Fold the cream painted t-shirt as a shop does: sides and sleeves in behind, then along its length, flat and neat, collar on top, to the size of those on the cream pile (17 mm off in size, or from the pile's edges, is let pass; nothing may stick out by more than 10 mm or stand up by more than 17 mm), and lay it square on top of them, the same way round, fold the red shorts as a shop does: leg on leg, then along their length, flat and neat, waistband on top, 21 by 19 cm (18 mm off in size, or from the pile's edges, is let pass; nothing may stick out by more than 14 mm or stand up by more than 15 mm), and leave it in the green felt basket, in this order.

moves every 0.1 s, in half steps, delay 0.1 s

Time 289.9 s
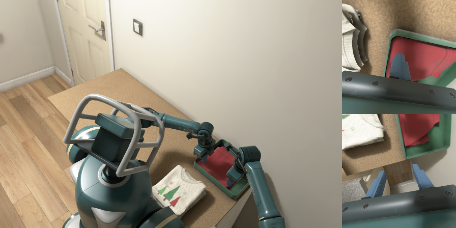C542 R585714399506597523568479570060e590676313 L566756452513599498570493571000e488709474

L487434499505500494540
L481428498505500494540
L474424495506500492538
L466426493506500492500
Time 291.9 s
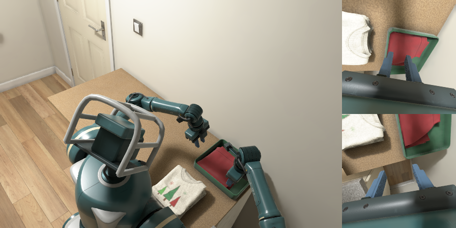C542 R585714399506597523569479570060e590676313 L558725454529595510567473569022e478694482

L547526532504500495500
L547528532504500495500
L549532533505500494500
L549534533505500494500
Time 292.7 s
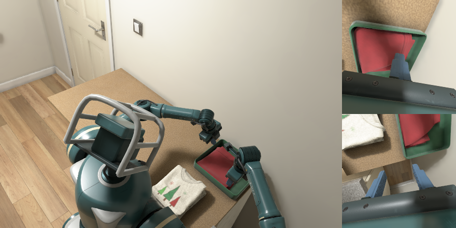C542 R585714399506597523568479570060e590676313 L579740469535592516565463566000e486700477

L546542534503500497500
L545544536
L543546535
L541544532
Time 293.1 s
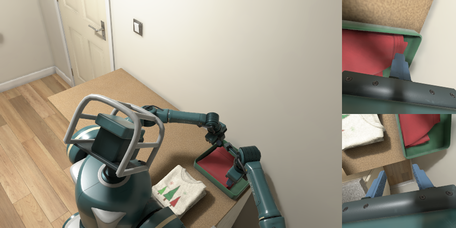C542 R585714399506597523568479570060e590676313 L588749477537591518565461566000e493703471

L532546526
L525546518
L513544510501498498500
L505542502
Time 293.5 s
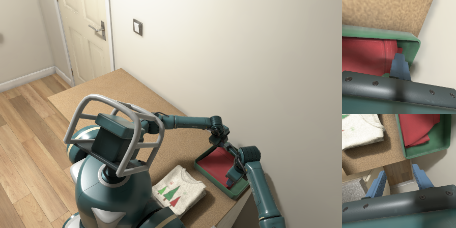C542 R585714399506597523569479570060e590676313 L595760482537591518564461566000e500707462

L502544501
L502538501
L500524500
hold
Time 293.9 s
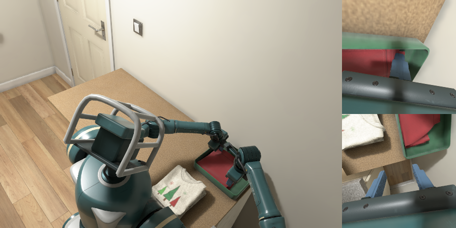C542 R585714399506597523568479570060e590676313 L595768482537591518564461566000e501710460

hold
hold
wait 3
L500478500
L498454499
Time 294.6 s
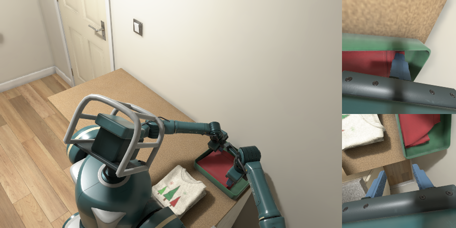C542 R585714399506597523569479570060e590676313 L595768482537591518564461566000e501710460

L495438496
L489436491
L477436483
L467442476
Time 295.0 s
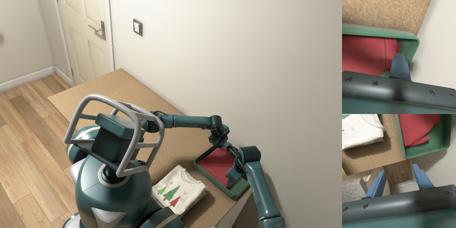C542 R585714399506597523569479570060e590676313 L593754481537591519564460566000e499705464

L462452472
L462462472
L477478483
hold
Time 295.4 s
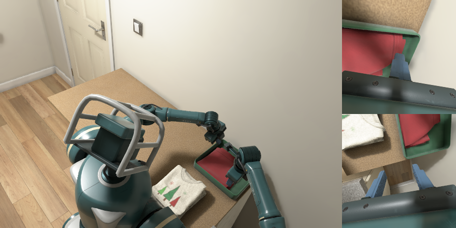C542 R585714399506597523568479570060e590676313 L585744475537591519564460566000e491702472

hold
hold
hold
hold
L483488494499500502540
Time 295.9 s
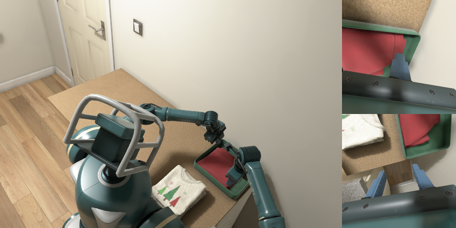C542 R585714399506597523569479570060e590676313 L585744475537591518564461566000e491702473

L467472491499500502540
L456460491497500501540
L450458488497500501540
L447456487499502502538
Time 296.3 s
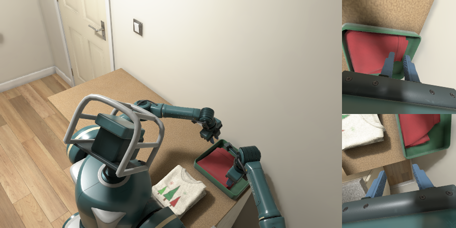C542 R585714399506597523568479570060e590676313 L578738473536591517564462567026e486700477

L443452485498502504500
L440450486
L440450486497500503500
L442452487
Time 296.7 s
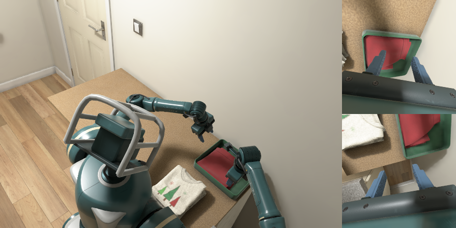C542 R585714399506597523569479570060e590676313 L565727470536592516565463566060e478696482

L449456488
L455462488498500504500
L462468492
L478482495
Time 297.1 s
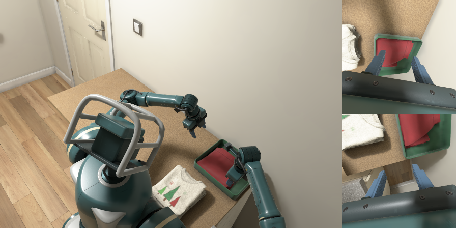C542 R585714399506597523569479570060e590676313 L553718467534593515566465567060e470692486

hold
hold
hold
L500500500
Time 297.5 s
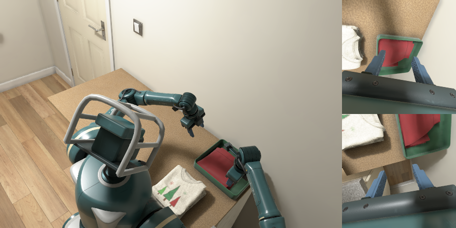C542 R585714399506597523569479570060e590676313 L553717466534593515566466567060e470692486

hold
hold
hold
hold
